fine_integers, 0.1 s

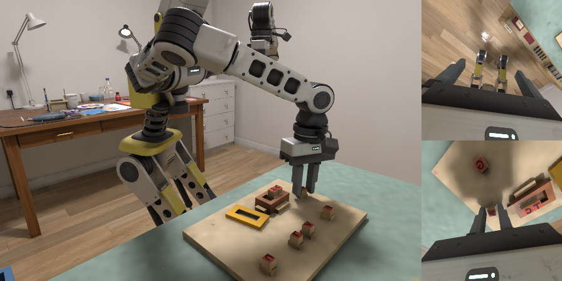R 506 -315 38, 0 0 -100, -80 -60 0, 26. L 337 57 258, 0 0 -100, 0 -100 0, 110. Base. Camera 481 -883 329, -32 90 -31, 94 33 -1
50559,-31533,3810,28080,-14043,-34,2576,33659,5732,25833,31415,4,0,11000,0,0,0

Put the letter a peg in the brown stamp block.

50556,-31536,3840,28080,-14046,-30,676,33657,5729,25832,31415,3,0,11000,-16,5,-1
